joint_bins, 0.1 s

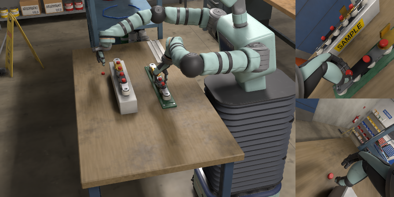R joints 108 38 -115 44 -118 95 -106, 699 -313 74, 0 0 -100, 26 -96 0, 35, tips 13 16 104, 20 63 105, 6 63 105. L joints 104 39 -81 115 102 -102 134, 436 -9 74, -22 -3 -98, -98 -1 22, 11, tips 13 -26 104, 20 -50 105, 6 -49 105. Torso joints 190. Base. Camera 771 1465 936, -15 -83 -53, -98 20 -4

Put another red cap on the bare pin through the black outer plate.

128 128 128 128 128 128 128 111 128 128 128 128 128 128 128 128 128 128 128 128 128 128 128 128 0 128 128 128 128 128 128 128 128 128 128 128 128 128
